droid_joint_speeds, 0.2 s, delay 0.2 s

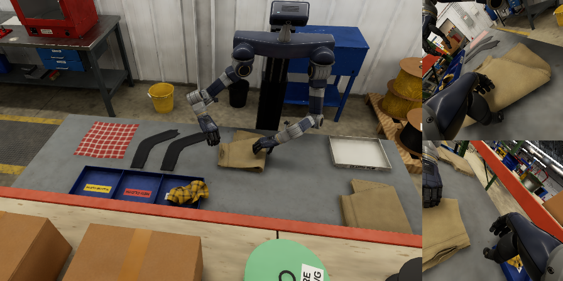R joints 73 50 -52 97 76 -86 -35, 479 -322 181, 13 11 -98, 76 63 17, 40, tips 15 19 124, 21 75 125, 4 74 125, -13 75 122, -28 77 109. L joints 11 20 -40 93 52 -83 -57, 380 -56 29, 0 -16 -99, 4 99 -16, 60, tips 15 -9 124, 21 -84 125, 4 -84 125, -13 -84 122, -28 -87 109. Torso joints 593. Base. Camera 1496 -173 1183, -71 -11 -70, -14 99 -2

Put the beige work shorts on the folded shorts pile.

[0.01, -0.01, 0.00, 0.01, 0.00, 0.00, 0.00, 0.58, 0.000, 0.000, 0.000, 0.000, 0.000, 0.000, 0.000, 0.000, 0.000, 0.000, 0.000, 0.000, 0.000, 0.000, 0.000, 0.00, 0.00, 0.00, -0.01, 0.00, 0.00, -0.01, 0.37, 0.000, 0.000, 0.000, 0.000, 0.000, 0.000, 0.000, 0.000, 0.000, 0.000, 0.000, 0.000, 0.000, 0.000, 0.000, 0.000, 0.000, 0.000, 0.00]
